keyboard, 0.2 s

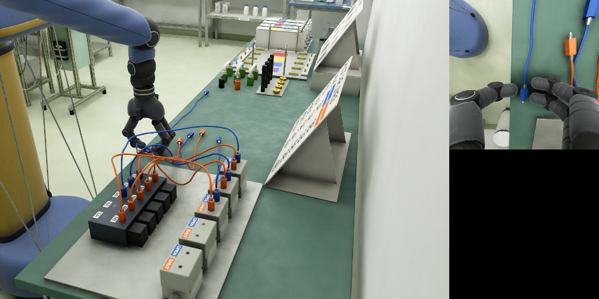R -218 615 1080, 1 100 0, 96 -1 -28, 22, tips 0 -23 159, 15 21 160, -15 22 160. Camera 622, 1 49 87, 100 -2 0

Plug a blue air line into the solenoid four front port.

> x8 thumb 0 5 0 index 0 -5 0 middle 0 -5 0
